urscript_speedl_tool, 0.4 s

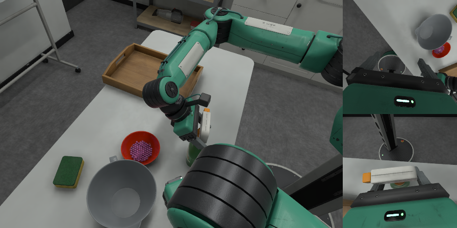R 154 539 336, 70 70 -16, -15 -7 -99, 77. L 59 387 51, 0 100 0, -40 0 92, 110. Camera 701, 7 79 61, 100 -9 0

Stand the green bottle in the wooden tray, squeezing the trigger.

speedl(in_tool([0.062, -0.003, -0.066, 0.00, 0.00, 0.01]), a=5) # right
rq_move(100) # right
speedl(in_tool([0.001, 0.000, 0.000, 0.00, 0.00, 0.00]), a=5) # left
rq_move(0) # left
